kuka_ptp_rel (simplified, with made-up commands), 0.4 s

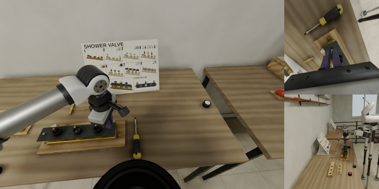R joints -94 103 74 142 69 89 58, 509 96 125, 0 1 -100, -95 31 0, 9. Torso joints 588. Base. Head -6 47. Camera 249 -8 559, 68 -7 -73, -10 -100 0

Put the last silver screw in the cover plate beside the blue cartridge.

PTP_REL {A1 0.05, A2 -0.24, A3 0.78, A4 0.25, A5 0.75, A6 -0.35, A7 -0.11}
GRIP(0.0)
